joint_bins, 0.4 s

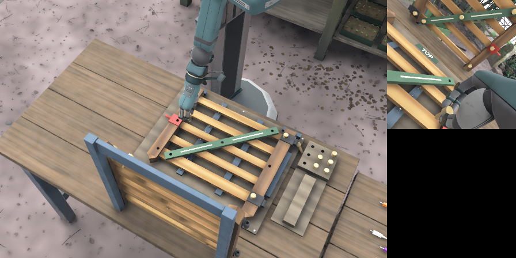R joints 75 47 112 -17 0, 218 -529 119, 1 -1 -100, 26 -97 1, 10, tips 16 35 123, 24 59 125, 6 60 125. Torso joints 797. Base. Camera 846 -1114 1397, -38 37 -85, 70 72 0

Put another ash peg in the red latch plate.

142 132 123 129 128 0 128 126 129 128 128 128 129 128 129 128 128 128 128
